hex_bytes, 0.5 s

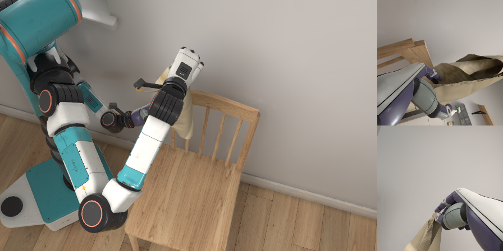R 10 925 732, 0 68 73, 50 -63 59, 0, tips 18 48 121, 23 61 122, 6 50 124, -8 29 64, -17 30 57. L -44 1252 727, 70 -47 -54, -66 -11 -75, 60, tips 15 -10 122, 23 -85 123, 6 -85 123, -9 -31 78, -18 -32 70. Camera 2142, 3 88 48, 100 -3 0

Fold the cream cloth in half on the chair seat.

83180281B800800800FFF8008008008008008008008008008008008008008008008008008008008008007DF8027E78017FF8488017FF857801800800800800800800
